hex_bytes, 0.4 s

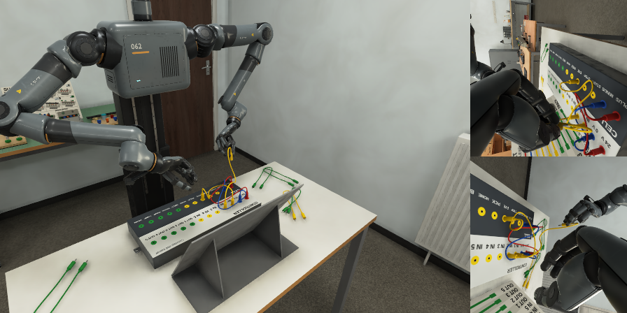R -146 534 812, 73 67 -14, 18 0 98, 24, tips 17 27 123, 25 67 125, 6 67 124, -13 40 67. L -13 560 1087, 33 69 -64, 88 2 47, 1, tips 17 -36 123, 24 -50 123, 6 -57 125, -14 -42 57. Base. Camera 763, 1 46 89, 100 -2 0

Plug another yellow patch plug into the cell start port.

8B466B79C7227F2734BF580080080080080080080080080080080080087B6898A5749812748FFF800800800800800800800800800800800800800800800
